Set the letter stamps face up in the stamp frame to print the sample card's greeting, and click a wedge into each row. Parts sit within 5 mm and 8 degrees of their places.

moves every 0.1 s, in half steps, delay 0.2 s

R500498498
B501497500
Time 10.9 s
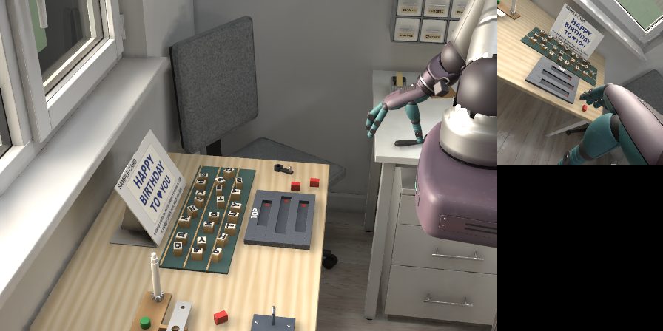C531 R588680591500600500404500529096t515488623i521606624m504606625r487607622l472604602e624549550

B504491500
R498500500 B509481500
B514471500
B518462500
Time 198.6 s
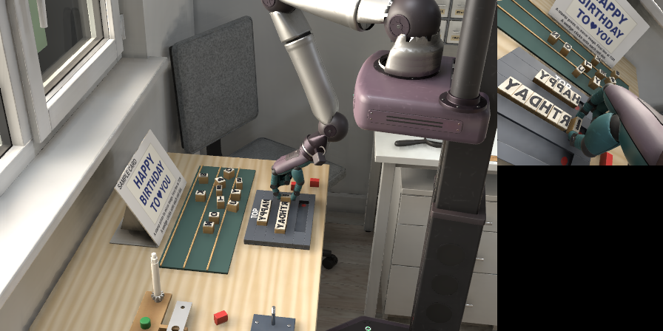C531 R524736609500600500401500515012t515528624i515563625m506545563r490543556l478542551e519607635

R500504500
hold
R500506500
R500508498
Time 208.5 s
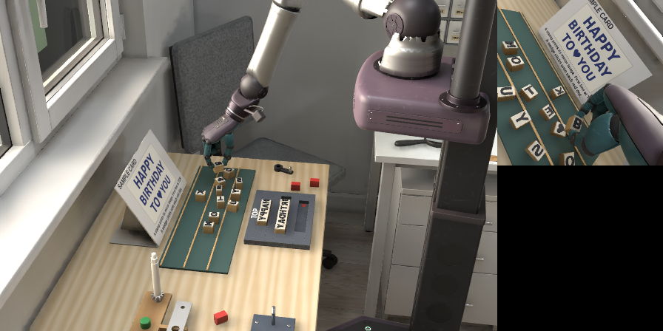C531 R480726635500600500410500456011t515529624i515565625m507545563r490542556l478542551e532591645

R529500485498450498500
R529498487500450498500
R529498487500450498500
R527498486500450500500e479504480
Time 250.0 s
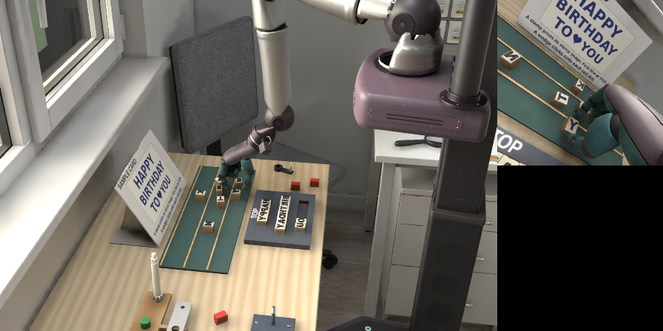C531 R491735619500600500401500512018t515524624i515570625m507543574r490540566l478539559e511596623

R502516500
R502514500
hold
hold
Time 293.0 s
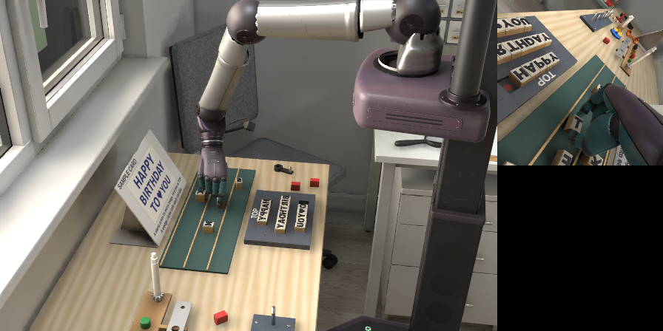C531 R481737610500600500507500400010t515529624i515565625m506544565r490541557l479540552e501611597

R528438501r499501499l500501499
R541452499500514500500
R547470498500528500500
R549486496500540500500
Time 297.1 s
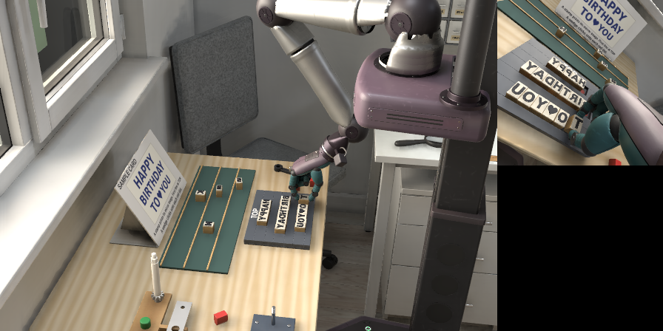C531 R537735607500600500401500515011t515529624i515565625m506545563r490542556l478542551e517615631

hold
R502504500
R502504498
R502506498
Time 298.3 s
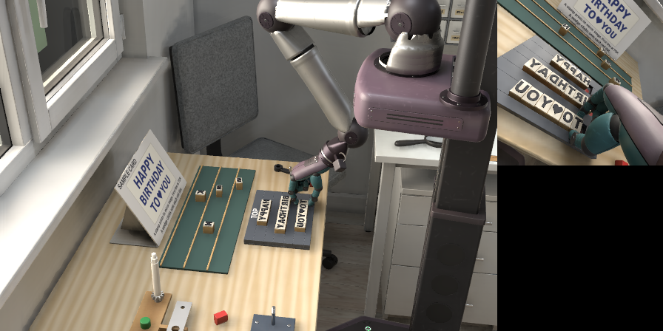C531 R537739606500600500401500515011t515529624i515565625m506545563r490542556l478542551e517618630

Rt500510498i502490498r500501500
Rt500503499i501497499
Rt500499500i500501500r500499500
Rt500497500i499503500r500499500
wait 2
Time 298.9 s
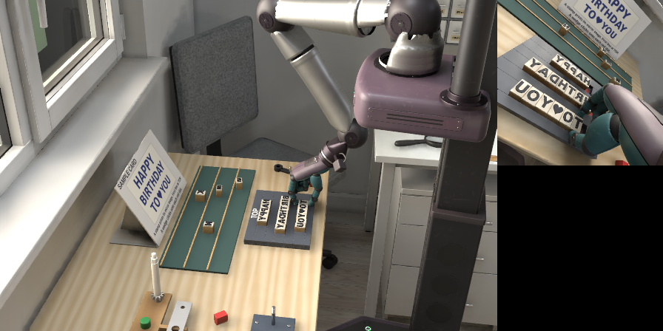C531 R537739606500600500401500515014t515527624i515567625m506545563r490542556l478542551e517618630

Ri500501500
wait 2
R500492500
R500484500
R500470500t500499500m500499503r500499502l500499502
R500460502t500498500m500499507r500499503l500499503
R500454514i500501500m500498507r500499507l501497504
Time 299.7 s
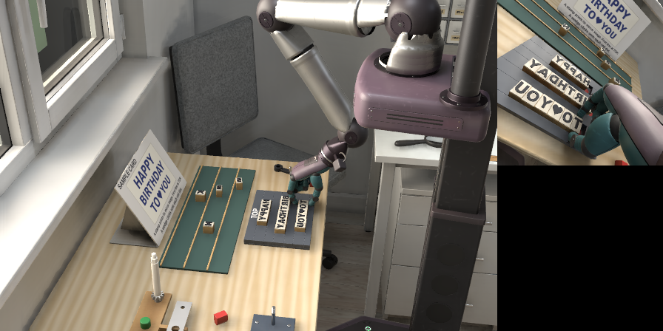C531 R536737606500600500401500515016t515526624i515569625m506545563r490542556l478542551e517616631

R499454530m500500506l501499505
R495466554500498500500m500501504
R491482576m500501503r500501503l500500503
R491496590500496500500r500500502
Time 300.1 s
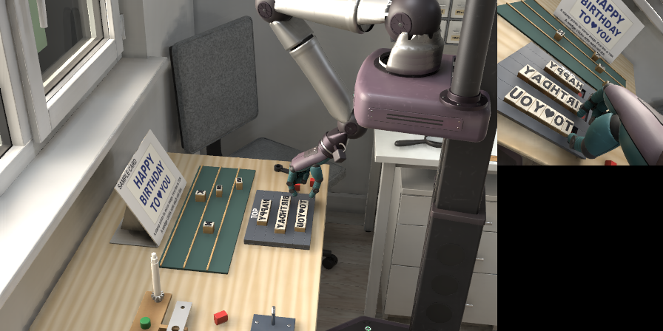C531 R536731609500600500401500515017t515524624i515570625m507543571r490540563l479539556e517608632

R490502594m500500502r500500502l500500502
R491504590
R492506582500498500500
R493516562l501500501
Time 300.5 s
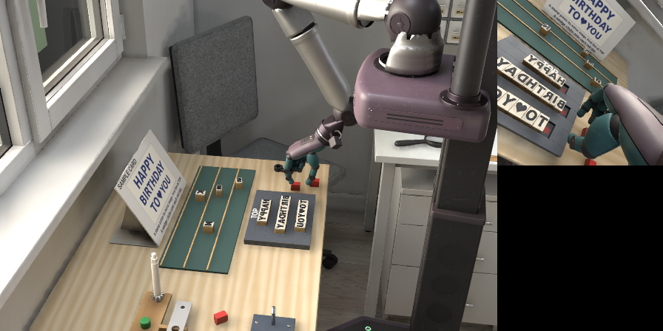C531 R534730622500600500401500513018t515524624i515570625m507543573r490540565l478539559e520603635

R497526542
R500530522
R502526511
R502518502
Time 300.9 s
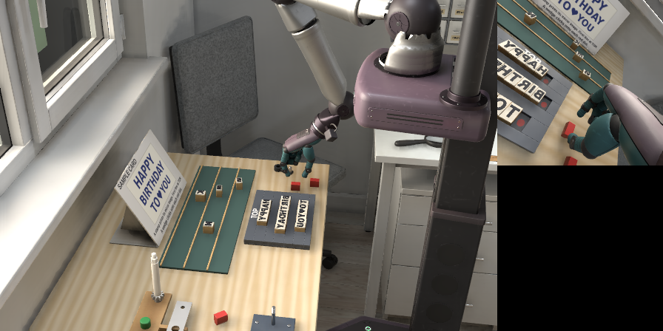C531 R533732632500600500401500512018t515524624i515570625m507543574r490541566l479539560e522603638

hold
hold
hold
hold
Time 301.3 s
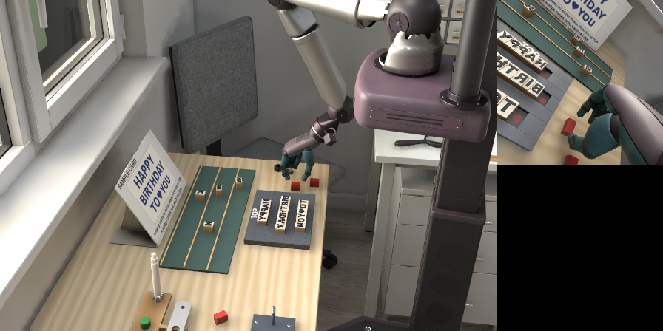C531 R533735633500600500401500512018t515524624i515570625m507543574r490541566l479539560e522606638

R500502498
R500504498
R500508498
R500512498
R500514498
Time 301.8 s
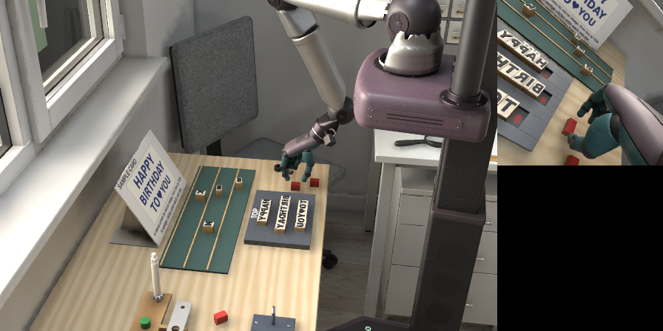C531 R533736633500600500401500512018t515524624i515570625m507543574r490541566l479539560e522606638

R500516500
R502516498
R502514498
hold
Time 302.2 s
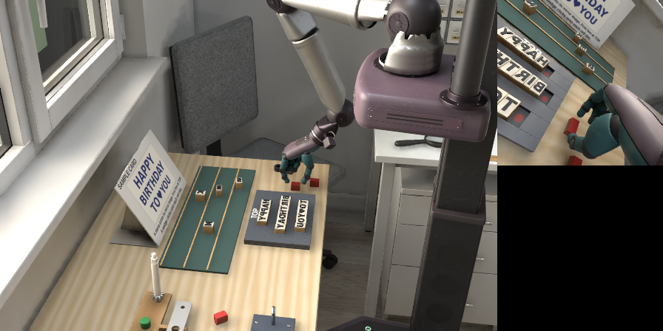C531 R533739633500600500401500512018t515524624i515570625m507543574r490541566l479539560e523609638

hold
hold
Rt500504500i500496500
hold
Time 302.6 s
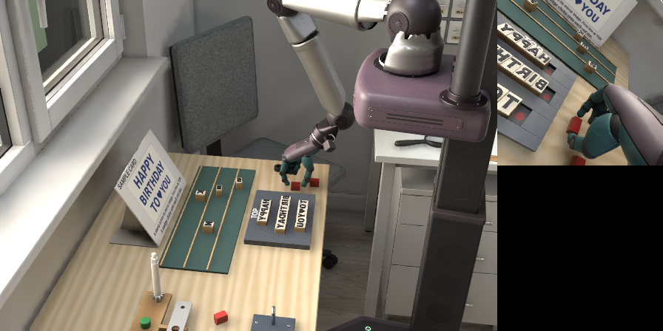C531 R533740632500600500401500512017t515524624i515570625m507543574r490541566l479539560e523610638

Ri500496500
Rt500503500i500496500
Rt500503500i500496500
Rt501503499i501496499
Rt501510497i502489497m500500498r500500498l500500498
Rt502518495i503483494m500500497r500500497
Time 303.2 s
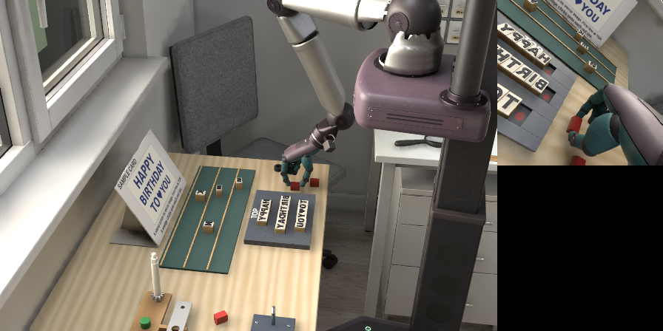C531 R533740632500600500401500512012t515528624i515565625m507544574r490541566l479539560e523610638

Rt502519494i503482494l501500497
Ri503482494m500500497r500500497l501500497
Rm500500497r500500497
Rm500500497l500500498
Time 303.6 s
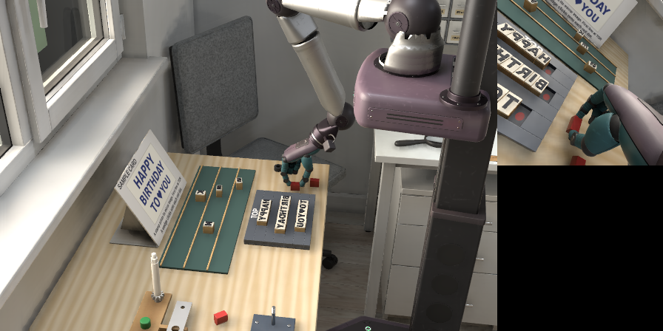C531 R533740632500600500401500512010t515530624i516565625m507544570r490540562l479539556e523610638

Rm500500497r500500497l500500498
hold
Rm500500497r500501497l500501498
hold
R502492500m500500497r500501498l500501498
R502484500
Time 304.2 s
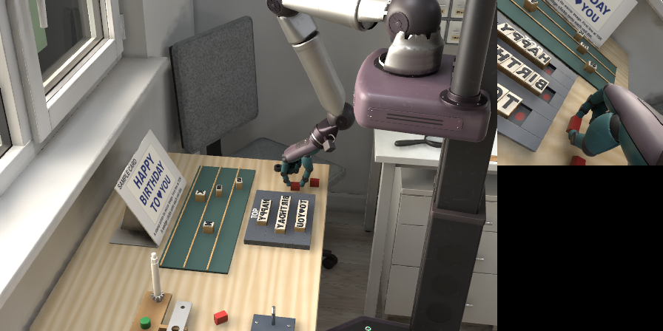C531 R533740632500600500401500512010t515530624i516565625m507544566r490541558l479540553e523610638

R502472500
R501462496m500501499r500501499l500501499
R496456487500502500500
R490456474
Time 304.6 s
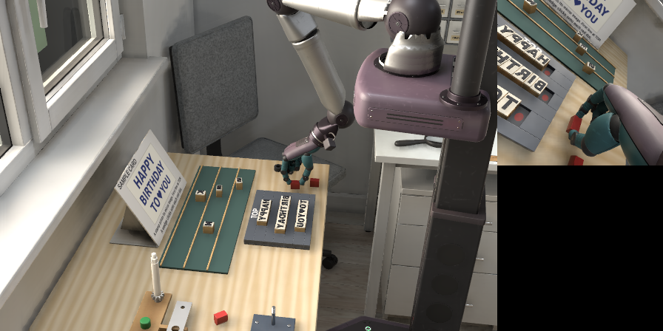C531 R533737633500600500401500512010t515530624i516565625m507544564r490541557l478541552e522607638

R481466456500506500500
R474478441500506500500
R469490432500506500500
R471498434500506500500
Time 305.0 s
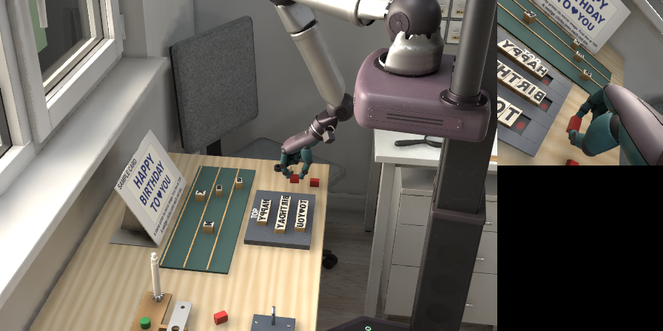C531 R531731628500600500401500514010t515530624i516565625m507545563r490542556l478542551e520601635

R477510445
R486522461
R492526476
R498524487
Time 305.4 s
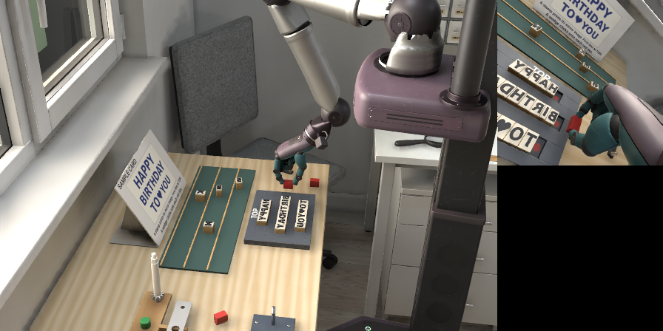C531 R526731619500600500401500517010t515530624i516565625m507545563r490542556l478542551e516603631

R499516494
hold
hold
hold
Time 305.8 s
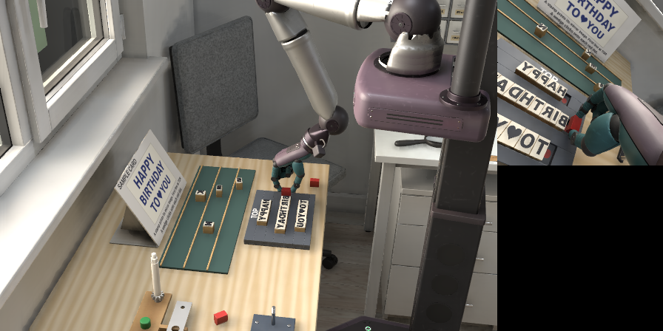C531 R526735617500600500401500517010t515530624i516565625m507545563r490542556l478542551e516606630

hold
R502502500t503518495r499501499
R502504502
R502506502500502500500
R502506500
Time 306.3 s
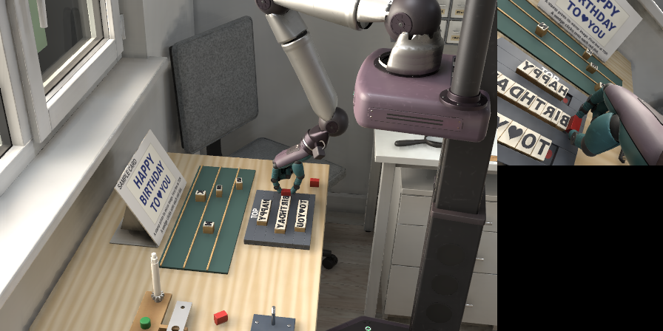C531 R525735617500600500401500517010t516530624i516565625m507545563r490543556l478542551e516606630

R502506500
R502508498
R502510500
R502512500
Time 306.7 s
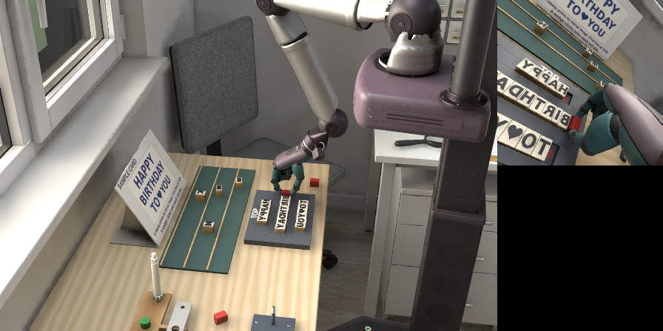C531 R526736617500600500402500518010t516530624i516564625m507545563r490543556l478542551e516607630

R500512500
R500514500
Ri501485495
hold
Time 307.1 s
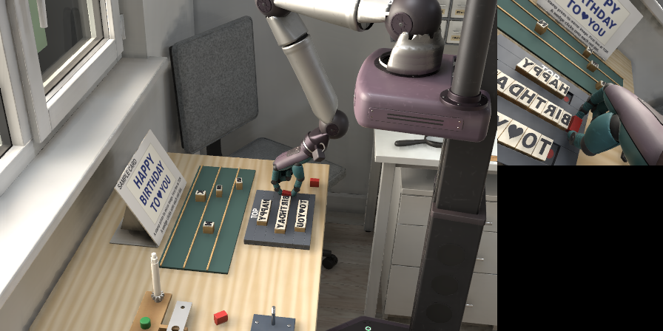C531 R526737617500600500402500518011t516527625i516562624m507545563r490543556l478542551e516608630

Rt502522493i502487497
hold
hold
R502504500
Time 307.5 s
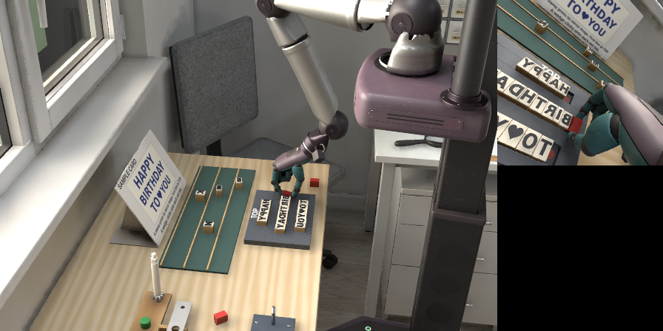C531 R525738617500600500402500518012t516526625i516561624m507545563r490543556l478542551e516609630

R502500498
R502496498
R502494498
R502494498
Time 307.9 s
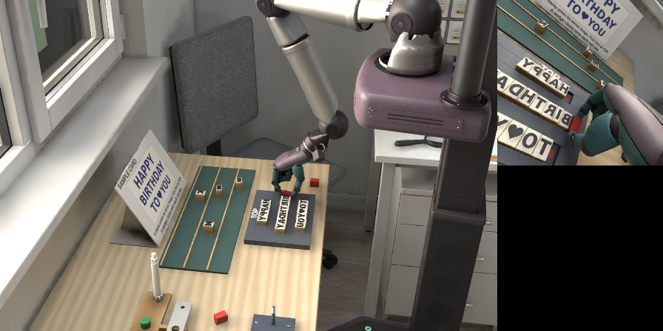C531 R526737617500600500402500518011t517528624i516563625m507545563r490543556l478542551e516608630

R502494498t501521493i502484494
hold
hold
Rt501518494i502482494
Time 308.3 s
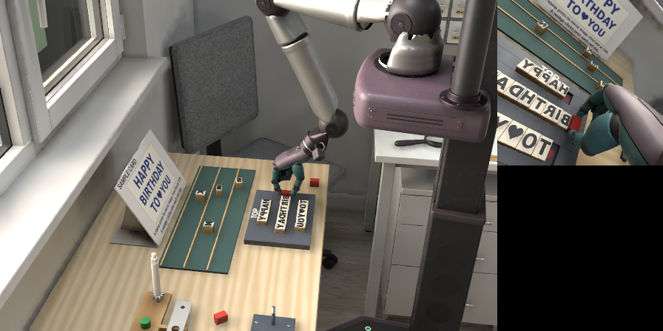C531 R526736617500600500402500518010t516530624i516565625m507545563r490543556l478542551e516607630

hold
hold
R504498499500494500500
R506500499500490500500
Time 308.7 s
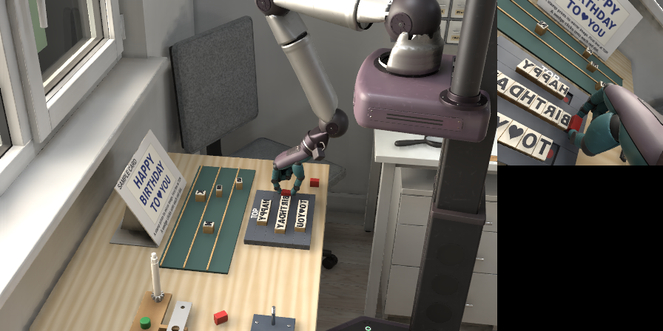C531 R526736616500600500402500518010t516530624i515565625m507545563r490543556l478542551e516607630

R506500501
hold
R502502500
hold
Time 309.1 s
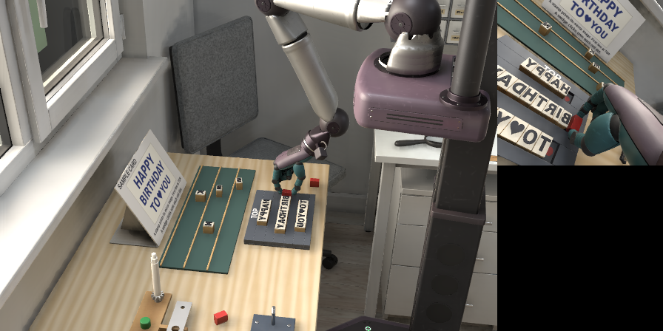C531 R526736617500600500401500514010t516530624i515565625m507545563r490543556l478542551e516607630

R502504500
R502506500
hold
hold
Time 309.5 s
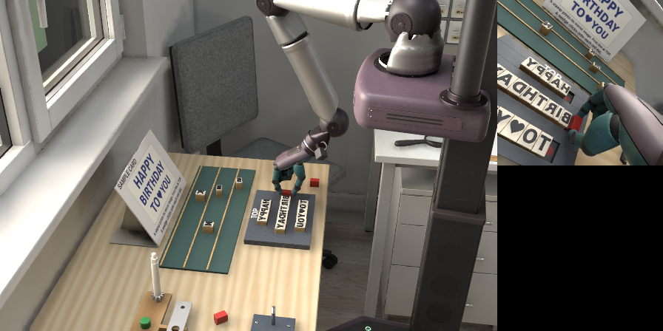C531 R526737617500600500401500514010t516530624i515565625m507545563r490543556l478542551e516608630

hold
R502502500
R502500500t500517495i503481494
R502498500
R500498500
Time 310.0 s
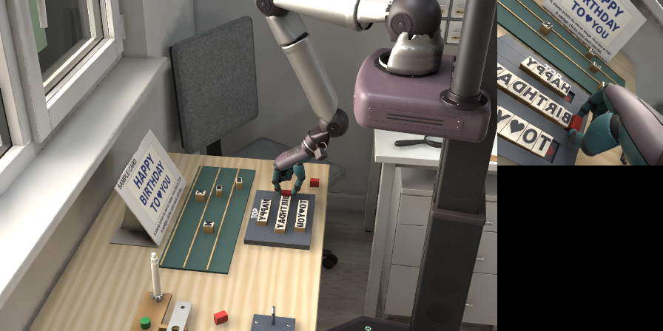C531 R526737617501600500401501514010t516531623i515565625m507545563r490543556l478542551e516608630

hold
R500500500
hold
R502502500
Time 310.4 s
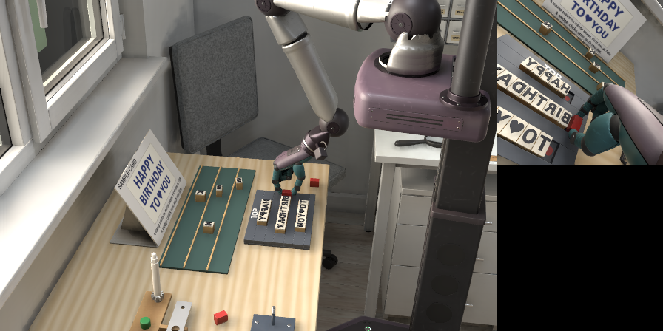C531 R526736617501600500401501514010t516530624i515565625m507545563r490543556l478542551e516607630

R502504500
hold
hold
hold
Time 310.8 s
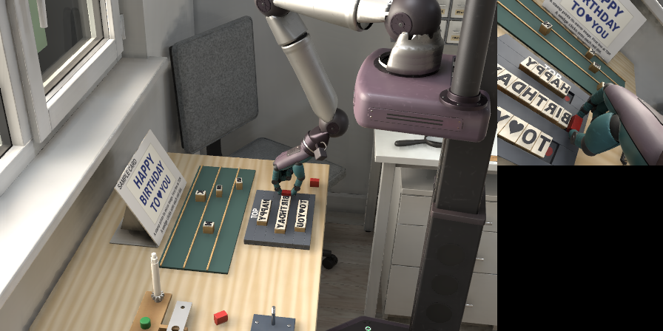C531 R526737617500600500401500514010t515530624i515565625m507545563r490543556l478542551e516608630

hold
R500500498500498500500
R501502496
R503504496
R502506498
R502506500
